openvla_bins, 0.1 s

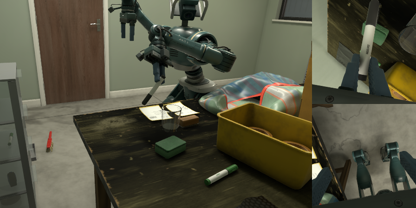R -151 -354 1287, -5 93 36, -46 -34 82, 110. L 13 -90 906, 5 92 -39, 68 26 69, 16. Camera 450, 5 -93 -36

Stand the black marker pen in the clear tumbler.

128 128 128 128 128 128 255 130 128 129 127 142 123 0
